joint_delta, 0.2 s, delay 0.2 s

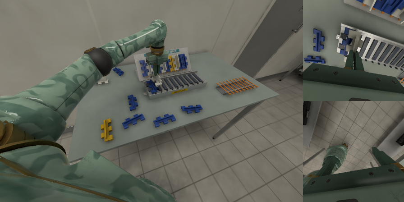R joints 125 85 -94 109 154 -140 80, 383 -458 1100, 1 0 -100, 0 -100 0, 110. L joints 92 25 -72 55 120 -124 -60, 632 235 996, -1 -1 -100, 75 -67 0, 4. Torso joints 306. Base. Head 26 49. Camera 150 34 1339, 59 29 -75, 44 -90 0

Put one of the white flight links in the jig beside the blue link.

R500501500499500501498500 L473477512478451538434496 B500500500
